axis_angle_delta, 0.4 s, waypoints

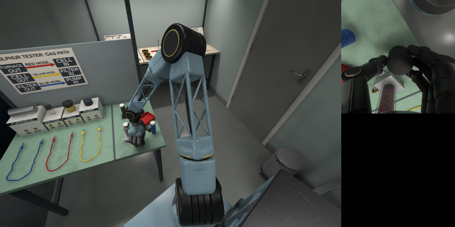R 594 -39 854, -1 0 -100, -54 84 0, 52, tips 0 -35 176, 30 27 176, 0 40 179, -30 26 177. Camera 5 152 1661, 57 -45 -69, -62 -79 0

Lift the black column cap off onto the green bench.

position: 0.0 0.0 -1.8; rotation: -0.45 -0.88 -0.16 0.3; gripper: 3.8; thumb: 0.0 1.2 -0.3; index: 0.0 0.0 0.0; middle: 0.0 -1.7 -0.3; ring: 0.0 -0.1 -0.1
